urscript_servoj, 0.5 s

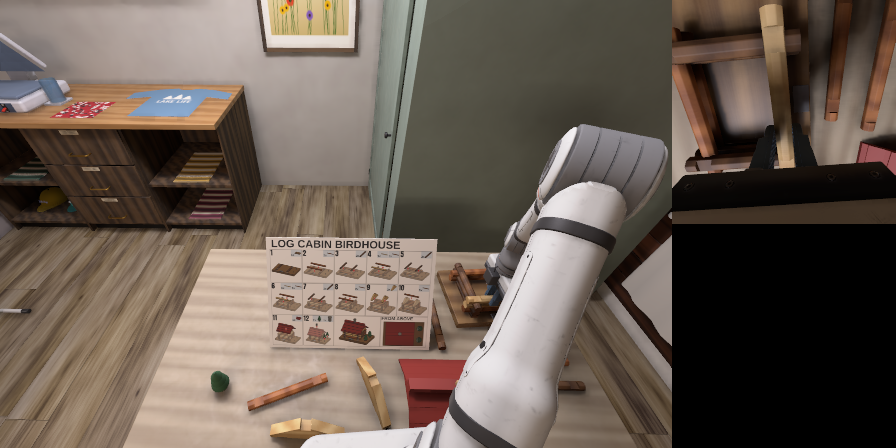R joints 37 42 106 0 32 53, 479 -313 81, 0 0 -100, -100 1 0, 19. Torso joints 615. Base. Head -4 42. Camera 7 145 793, 75 -5 -66, -6 -100 0
servoj([0.6435, 0.7290, 1.8553, 0.0068, 0.5543, 0.9288])
rq_move(211)
set_torso([0.615])
set_base([0.000, 0.000, 0.0000])
set_head([-0.0627, 0.7254])

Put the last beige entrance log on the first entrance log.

servoj([0.6432, 0.7304, 1.8535, 0.0051, 0.5548, 0.9315])
rq_move(176)
set_base([0.000, 0.000, -0.0003])
